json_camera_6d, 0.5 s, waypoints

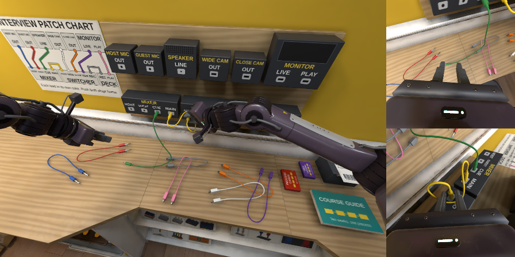R -13 -41 642, -55 -5 83, -63 -63 -46, 20. L -313 30 586, 30 25 92, 85 37 -38, 28. Base. Head -2 44. Camera 657, 0 -72 -70
{"right": {"position": [-0.013, -0.041, 0.642], "rotation": [-0.545, 0.779, -0.311, -0.633, -0.625, -0.456], "gripper": 0.020}, "left": {"position": [-0.313, 0.030, 0.586], "rotation": [0.439, -0.893, 0.099, 0.845, 0.373, -0.383], "gripper": 0.028}, "base": [0.000, 0.000, 0.000], "head": [-0.042, 0.768]}

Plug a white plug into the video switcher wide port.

{"right": {"position": [0.020, -0.032, 0.587], "rotation": [-0.515, 0.802, -0.303, -0.650, -0.596, -0.472], "gripper": 0.020}, "left": {"position": [-0.313, 0.030, 0.586], "rotation": [0.439, -0.893, 0.099, 0.845, 0.373, -0.383], "gripper": 0.028}, "base": [0.000, 0.000, 0.000], "head": [-0.042, 0.768]}
